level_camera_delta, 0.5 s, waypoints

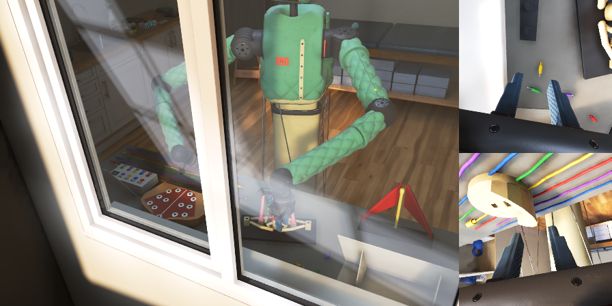R -187 1242 1857, 67 67 33, -51 8 86, 34. L 121 1105 1233, 0 100 1, 63 -1 78, 34. Base. Camera 2097, -4 53 85, 100 7 0

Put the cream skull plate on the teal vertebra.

R521546508500502500500 L500500500 B500500500
